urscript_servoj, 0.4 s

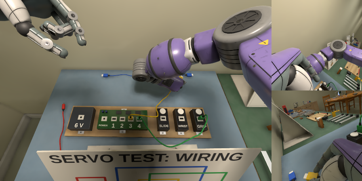R joints 104 10 -129 82 -108 106 50, 485 -205 867, 56 -51 -65, -68 -73 0, 5, tips 16 33 125, 16 62 126, 7 44 64, -10 42 57. L joints 92 79 -55 127 139 -57 20, 315 113 1199, -53 -63 -57, -77 64 0, 11, tips 15 -28 125, 16 -65 126, 6 -44 74, -10 -40 66. Torso joints 467. Base. Head 0 59. Camera 137 0 1339, 52 0 -86, 0 -100 0
servoj([1.8108, 0.1737, -2.2516, 1.4269, -1.8831, 1.8485, 0.8667]) # right
rq_move(242) # right
set_thumb([0.016, 0.033, 0.125]) # right
set_index([0.016, 0.062, 0.126]) # right
set_middle([0.007, 0.044, 0.064]) # right
set_ring([-0.010, 0.042, 0.057]) # right
servoj([1.5995, 1.3865, -0.9548, 2.2210, 2.4342, -0.9920, 0.3431]) # left
rq_move(225) # left
set_thumb([0.015, -0.028, 0.125]) # left
set_index([0.016, -0.065, 0.126]) # left
set_middle([0.006, -0.044, 0.074]) # left
set_ring([-0.010, -0.040, 0.066]) # left
set_torso([0.467])
set_base([0.000, 0.000, 0.0000])
set_head([0.0007, 1.0280])

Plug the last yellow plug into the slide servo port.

servoj([1.8422, 0.1970, -2.2401, 1.4762, -1.8699, 1.8524, 0.8437]) # right
rq_move(255) # right
set_thumb([0.016, 0.040, 0.123]) # right
set_index([0.016, 0.056, 0.124]) # right
set_ring([-0.010, 0.041, 0.058]) # right
servoj([1.5998, 1.3866, -0.9548, 2.2220, 2.4335, -0.9916, 0.3442]) # left
rq_move(226) # left
set_index([0.016, -0.064, 0.125]) # left
